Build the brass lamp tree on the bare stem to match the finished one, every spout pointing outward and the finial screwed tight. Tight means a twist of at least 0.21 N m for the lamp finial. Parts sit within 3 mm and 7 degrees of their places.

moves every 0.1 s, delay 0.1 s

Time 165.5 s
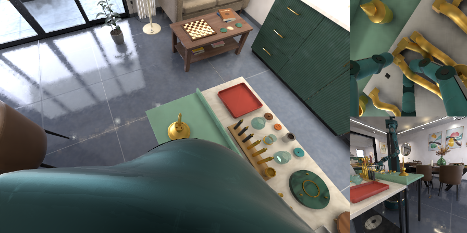C562 R574722251533594512418534455022t500466652i509505653m489507654e485643254

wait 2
R500500500499501499500
R499499500499501498500
R499499501499501496500
R499499500498501495500
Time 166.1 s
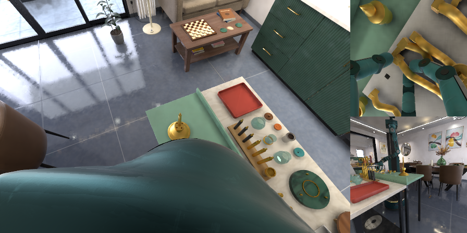C562 R574722251534593510418535456022t500466652i509505653m489507654e484643254

R500499500498501495500
R500499500498502495500
R499499500498502495500
R499499500497502495500
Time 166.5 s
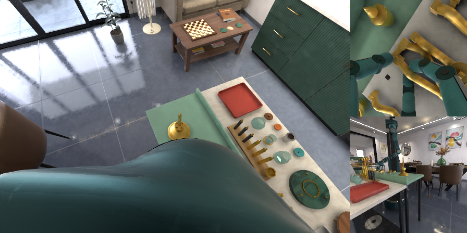C562 R574722251541591507419540456022t500466652i509505653m489507654e482642254

R499499500497501495500
R499500500497501495500
R499500500498502494500
R499499500498502494500
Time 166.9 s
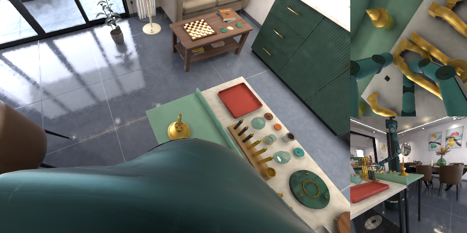C562 R574722251547588503421543456022t500466652i509505653m489507654e479641254

R499499500498502495500
R499499500498501496500
R499499500498501497500
R499499500499501497500
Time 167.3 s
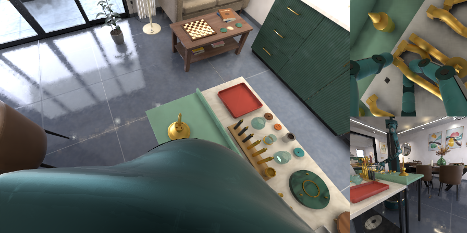C562 R573721251553585499424548457021t500466652i509505653m489506654e478641253

hold
R500500500
hold
hold
